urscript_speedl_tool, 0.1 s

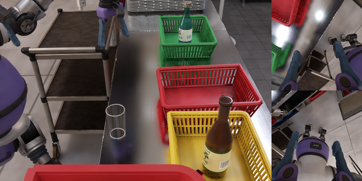R -407 377 756, 0 100 0, -73 0 -69, 100. L -97 469 990, 4 100 -4, -73 1 -69, 100. Camera 699, -2 58 81, 100 4 0

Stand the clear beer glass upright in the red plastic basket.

speedl(in_tool([0.000, 0.000, 0.000, 0.00, 0.00, 0.00]), a=5) # right
rq_move(0) # right
speedl(in_tool([0.146, 0.157, 0.062, 0.05, 0.33, 0.00]), a=5) # left
rq_move(0) # left
